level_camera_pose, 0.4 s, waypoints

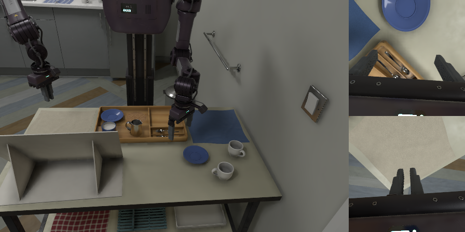R -497 594 914, 0 100 0, -41 0 -91, 11. L 69 651 809, 0 100 0, -63 0 -78, 110. Base. Camera 758, 4 58 81, 100 -7 0
R376649479500600500459500409011 L517663452500600500437500422110 B500500500

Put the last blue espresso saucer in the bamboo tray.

L531667444500600500438500422110
